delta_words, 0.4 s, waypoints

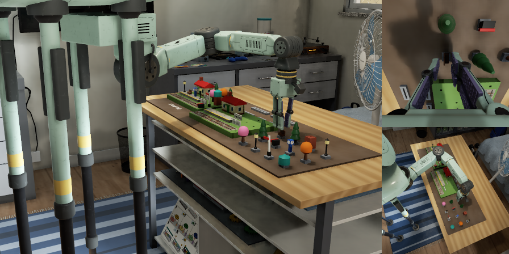R 302 417 1436, -1 100 0, -90 -1 -45, 24. Base. Camera 478, 0 29 96, 100 0 0

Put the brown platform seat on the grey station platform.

R left 2 down 24 tipaway 0 B500500500
